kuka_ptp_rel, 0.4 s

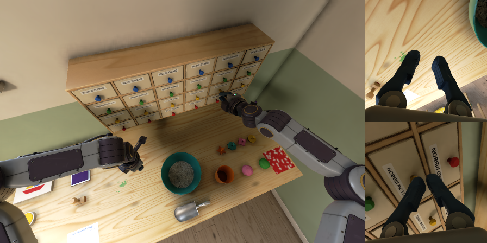R joints 101 43 74 86 22 16 18, 615 -176 289, 85 31 -42, -40 -14 -91, 3. L joints 123 33 50 117 60 -15 -51, 347 189 161, 0 0 -100, -64 -77 0, 18. Torso joints 454. Base. Head 0 60. Camera 226 0 741, 50 0 -87, 0 -100 0

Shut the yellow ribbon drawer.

R: PTP_REL {A1 3.16, A2 9.33, A3 -0.37, A4 13.98, A5 2.37, A6 4.22, A7 1.38}
R: GRIP(29.6)
L: PTP_REL {A1 -0.02, A2 0.01, A3 0.02, A4 0.11, A5 -0.01, A6 0.05, A7 0.10}
